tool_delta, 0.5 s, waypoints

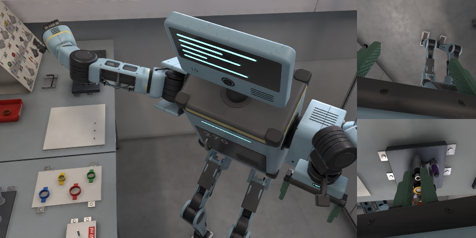R -451 864 1287, 21 98 4, -28 2 96, 13. L 340 707 485, 0 100 0, -85 0 53, 110. Base. Camera 951, 2 66 75, 100 -3 0

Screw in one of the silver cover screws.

R500499500500500513487 L500501500500500500500 B500500500
